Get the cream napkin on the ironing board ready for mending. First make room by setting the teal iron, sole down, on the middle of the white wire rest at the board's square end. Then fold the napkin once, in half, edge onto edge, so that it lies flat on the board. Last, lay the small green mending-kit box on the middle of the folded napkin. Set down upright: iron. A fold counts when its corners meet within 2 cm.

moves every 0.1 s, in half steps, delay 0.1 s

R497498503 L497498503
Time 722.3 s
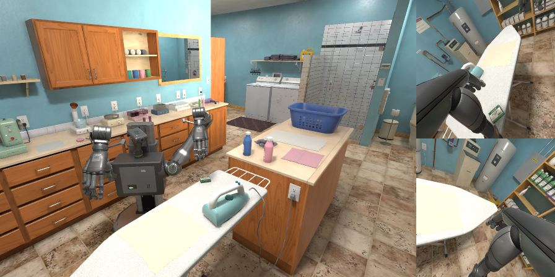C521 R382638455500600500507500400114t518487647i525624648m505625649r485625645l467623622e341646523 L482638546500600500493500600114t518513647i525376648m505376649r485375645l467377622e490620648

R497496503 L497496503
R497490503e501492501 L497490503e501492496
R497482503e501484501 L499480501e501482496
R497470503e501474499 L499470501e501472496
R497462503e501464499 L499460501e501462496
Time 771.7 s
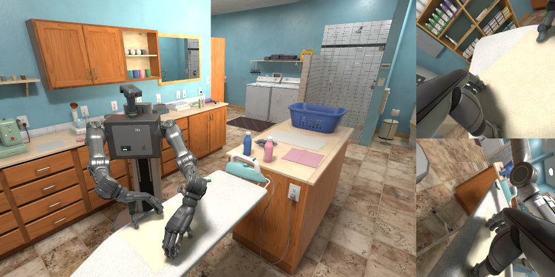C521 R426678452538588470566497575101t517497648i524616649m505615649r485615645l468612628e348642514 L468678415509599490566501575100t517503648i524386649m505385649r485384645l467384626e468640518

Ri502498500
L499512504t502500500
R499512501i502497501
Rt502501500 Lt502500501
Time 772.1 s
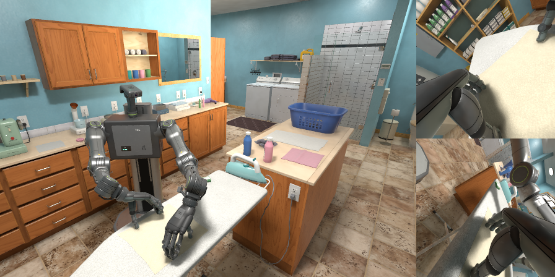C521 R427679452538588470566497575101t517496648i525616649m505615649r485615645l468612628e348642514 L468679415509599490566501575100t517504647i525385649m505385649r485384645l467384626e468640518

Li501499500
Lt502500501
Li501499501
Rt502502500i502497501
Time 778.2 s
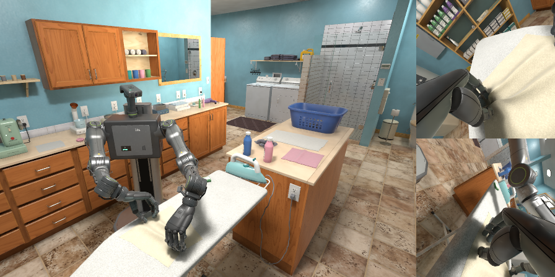C521 R427678453539587471565496576026t518537648i523585651m505576649r485576645l467578630e348642514 L468678415508599489566503575015t518461648i525421649m505435649r485434645l467432630e468641518

Ri502482496
Ri502486496
Ri501489497
R493516499i501494498
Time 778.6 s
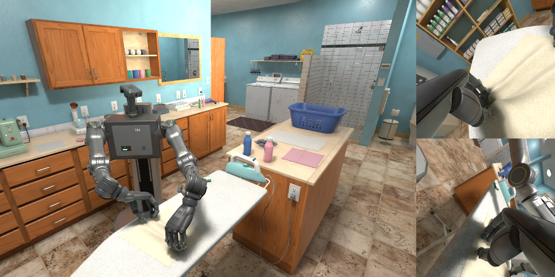C521 R427678452539587471565496576020t518536648i525571648m505576649r485576645l467578630e348642514 L468678415508599489566503575016t518461648i525421649m505435649r485434645l467432630e468641518

Ri501497499
Ri501498500
Ri501500500
Ri501501501
Ri501503501
Ri501504501
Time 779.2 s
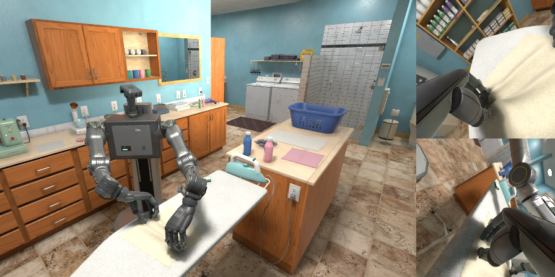C521 R427678452539587470566497575019t518536648i525569648m505576649r485576645l467578630e348642514 L468678415508599489566503575016t518461648i525421649m505435649r485434645l467432630e468641518

Ri500505501
Ri500505502
Ri501506502
R499500501500500500500t500497500i501510502m500503500r500503500l500503500
R497504503t500493500i501515502m500507500r500507500l500507500
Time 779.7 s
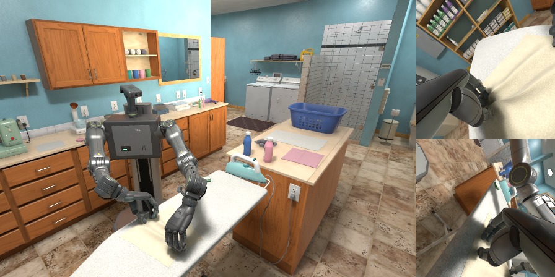C521 R427678452539587470566497575020t518536648i525571648m505576649r485576645l467578630e348642514 L468678415508599489566502575016t518462648i525422649m505435649r485434645l467432630e468641518

R499504501500500503500t500490500i501520502m500509500r500510500l500510500
R503506500t500489500i501523501m500510500r500511500l500511500
R504504499499500504500t500489500i501525500m500511500r500511500l500511500
Rt500489500i501524499m500511500r500510500l500511500
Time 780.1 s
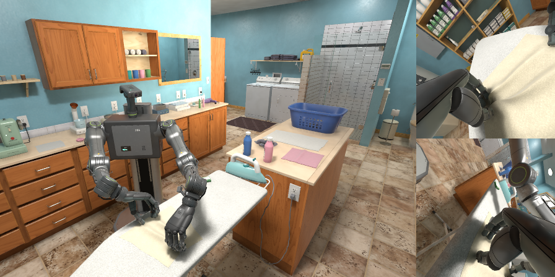C521 R427678451538588471566497575042t517526648i525586649m505585649r485586645l467589630e348640514 L468678415509599489566502575016t518462648i525422649m505435649r485434645l467432630e468641518

R501504501t501489500i501523498m500511500r500510500l501507500
Rt501489500i501519497m500511500r500511500l501509500
R499502504t500489500i501515498m500511500r500511500l500510499
Rt501485500i500502501m500511500r500511500l500511497
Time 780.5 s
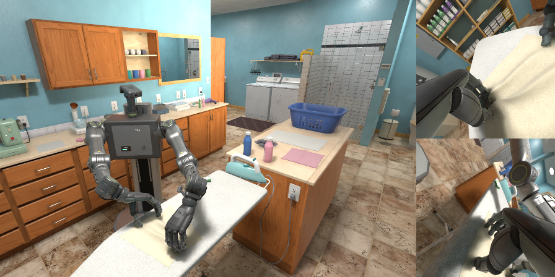C521 R428678451537588470566498576076t517513648i526615647m505599649r485600645l467601631e349637514 L468678415508599489566502575016t518462648i525422649m505435649r485434645l467432630e468641518

Rt501483499i499496502m500511499r500511500l500509496
Rt502481498i499497502m500511499r500511500l500509496
Rt501485498i499498502m500511500r500510500
Rt500492499i500506500m500511500r500509500l500507497
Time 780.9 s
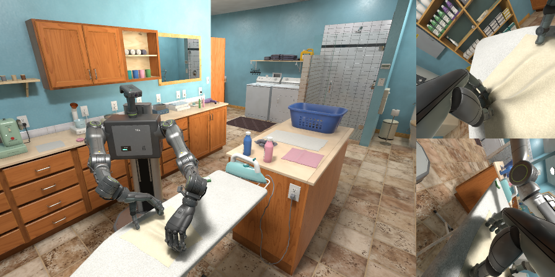C521 R428678451537588470566498576104t518494647i525618648m505614649r485614645l468611628e349637514 L468678415508599489566503575016t518461648i525421649m505435649r485434645l467432630e468641518

Rt499499500r500507500l499507497
Rl499508496
Ri500503499m500501500l499506497
Ri500501499
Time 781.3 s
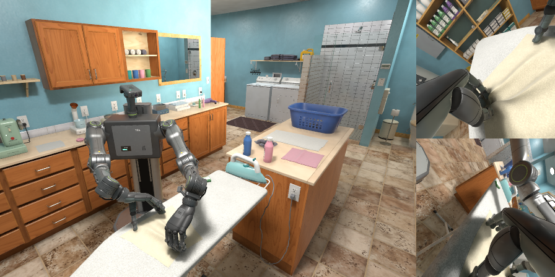C521 R428679451537588470566498575114t518487647i525623648m505624649r485625645l467621624e349637514 L468678415508599489566502575016t518462648i525422649m505435649r485434645l467432630e468641518

Ri500499500
Ri500497501
Ri500500501
hold
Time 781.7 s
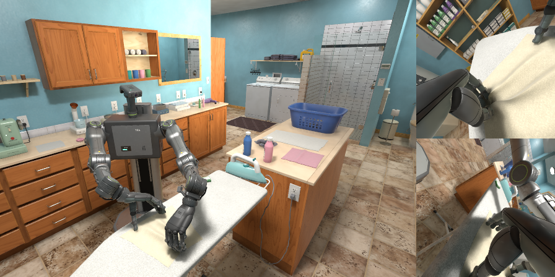C521 R428679451537588470566498575114t517487647i525623648m505625649r485625645l467623622e349637514 L468678415508599489566502575016t518462648i525422649m505435649r485434645l467432630e468641518

Ri501501500
R497502506
hold
hold
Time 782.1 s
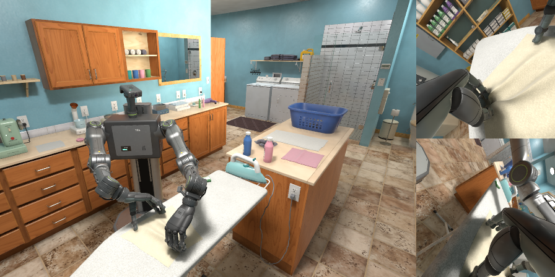C521 R428678451537588470566498575114t517487647i525623649m505625649r485625645l467623622e349637514 L468678415508599489566502575016t518462648i525422649m505435649r485434645l467432630e468641518

R496502504i501502499
Ri501503499
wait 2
Ri502503498
R499508504
R500512503
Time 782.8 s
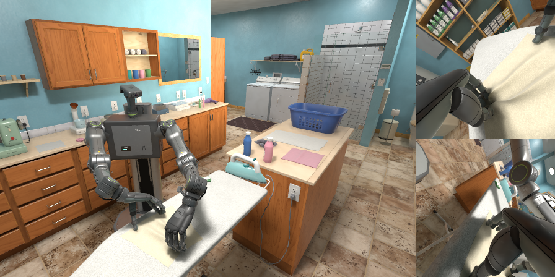C521 R428679451537588470566498575114t517487647i525623649m505625649r485625645l467623622e349637514 L468678415508599489566502575016t518462648i525422649m505435649r485434645l467432630e468641518

R500518503i502504498
Ri502505498
R497516503
R496514504t501500500i502505498
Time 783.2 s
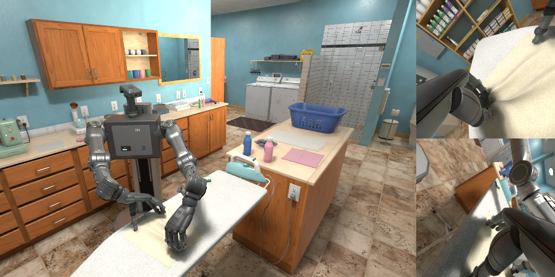C521 R428679451538588471565497576114t517487646i525623649m505625649r485625645l467623622e350635514 L468678415508599489566503575016t518461648i525422649m505435649r485434645l467432630e468641518

Ri502506498
Rt502500500
Rt503500500
hold
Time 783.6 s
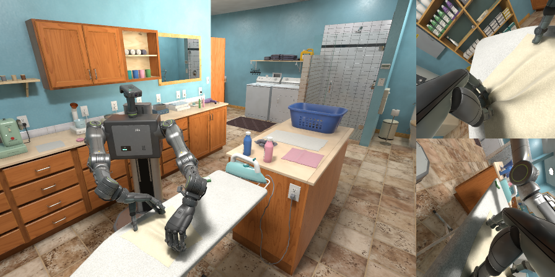C521 R427679451538588470566497575114t516488646i524625648m505625649r485625645l467623622e349636514 L468678415508599489566503575016t518461648i525422649m505435649r485434645l467432630e468641518

R500512506t504500500i504503499
hold
Rt505502500
Rt505504501i504502499
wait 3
Rt502512503i502498500m500496500r500498500l500498501
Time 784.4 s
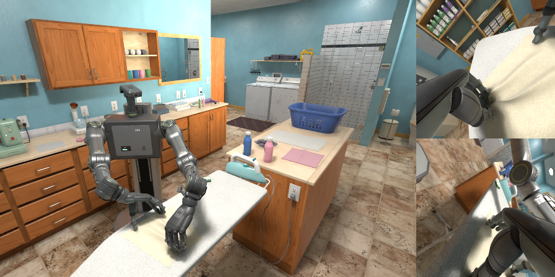C521 R428679451538588470565497576114t517488646i525624648m505625649r485625645l467623622e349636514 L468678415508599489566503575016t518461648i525422649m505435649r485434645l467432630e468641518

Rt501514502i501494501m500493500r500494500l500496502
Rt501517502i501490501m500490500r500491500l500493503
Rt502516501i501488500m500490500r500490500l500494503
Rt503514501i501498501m500489501r500490500
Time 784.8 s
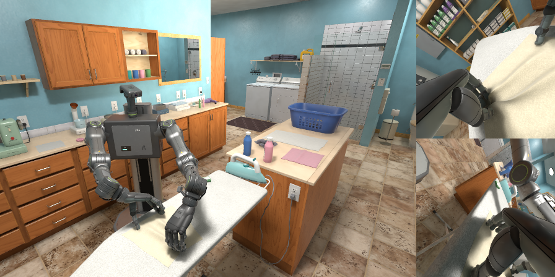C521 R428679451538588470565497576103t515498647i524622649m505616649r485617645l467617625e349637514 L468678415508599489566503575015t518461648i525421649m505435649r485434645l467432630e468641518

Rt503513501i501501501m500489501r500490500l501495502
Rt503513500m500489500r500489500l501493503
Rt504512501m500489500r500489500l500491503
Rt504512500i502500500m500489499r500489500l500490502
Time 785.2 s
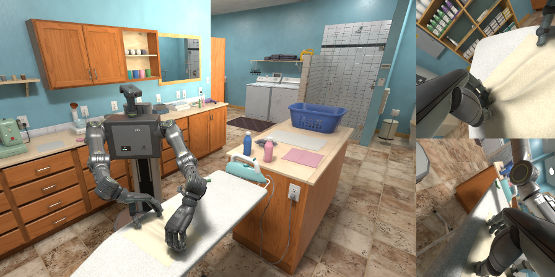C521 R427679450538588470566498575086t513508648i523622649m505602649r485603645l467610628e349636514 L468678415509599489566502575016t518462648i525422649m505435649r485434645l467432630e468641518

Rt504511500m500489500r500489500l500490501
R500514506m500489500r500489500l500490500
R500514506t504510500m500490500r500489500l500490500
Rt504510501m500489500r500489500l500490500
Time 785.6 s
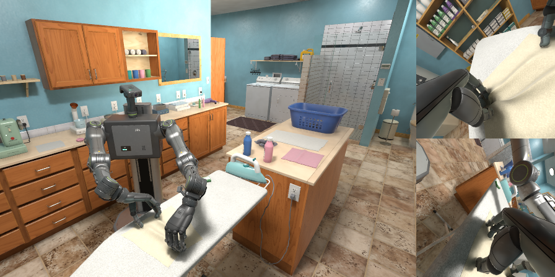C521 R427679451538588470565498576071t514515648i523621649m505588649r485589645l467596630e349636514 L468678415508599489566502575016t518462648i525422649m505435649r485434645l467432630e468641518

Rt504510501m500489500r500490500l500490500
Rt504510500m500495500r500494500l500490500
Rt504511500m500496500r500496500l500495500
Rt505512500l500495500
